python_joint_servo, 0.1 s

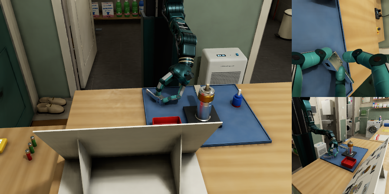R joints 1 -1 89 -12 -48 112, 487 -135 928, 30 -74 -60, -65 -62 44, 25, tips 0 -26 152, 11 7 148, -21 12 151. Torso joints 844. Base. Camera 1336 -332 1546, -80 13 -58, 16 99 0
arm.servo_j([0.026, -0.010, 1.561, -0.209, -0.840, 1.955])
arm.gripper.move(0.025)
arm.move_thumb(0.000, -0.026, 0.152)
arm.move_index(0.011, 0.007, 0.148)
arm.move_middle(-0.021, 0.012, 0.151)
torso.move(0.844)
base.move(0.000, 0.000, 0.000)

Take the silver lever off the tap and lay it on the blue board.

arm.servo_j([0.023, -0.010, 1.556, -0.209, -0.841, 1.963])
arm.gripper.move(0.010)
arm.move_thumb(0.000, -0.018, 0.149)
arm.move_index(0.011, 0.006, 0.147)
arm.move_middle(-0.015, 0.004, 0.148)
